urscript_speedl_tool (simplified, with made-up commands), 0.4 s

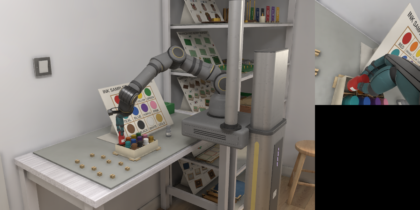R -172 448 1266, 0 100 0, -36 0 93, 16, tips 13 25 104, 18 54 105, 3 53 105. Base. Camera 559, -1 25 97, 100 2 0

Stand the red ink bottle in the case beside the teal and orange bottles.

speedl(in_tool([0.000, 0.001, 0.077, 0.00, 0.00, 0.00]), a=5)
rq_move(251)
set_thumb([0.000, 0.000, 0.000])
set_index([0.000, 0.000, 0.000])
set_middle([0.000, 0.000, 0.000])
set_base([0.000, 0.000, 0.000])
